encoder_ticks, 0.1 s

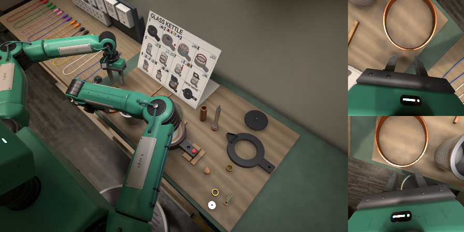R joints 94 -23 -99 85 -98 78 -95, 379 301 64, 19 9 -98, 43 -91 0, 46. L joints 88 63 -93 98 -81 91 60, 545 381 64, -19 -10 -98, -43 91 -1, 46. Torso joints 553. Base. Camera 217 -350 916, 35 37 -86, 66 -75 -6
3121,1781,919,3018,937,2938,969,46,3048,2763,985,3169,1126,3078,2735,46,553,0,0,2048

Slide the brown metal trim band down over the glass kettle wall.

3110,1781,918,3017,926,2941,969,46,3043,2762,983,3169,1122,3072,2736,46,551,0,0,2048
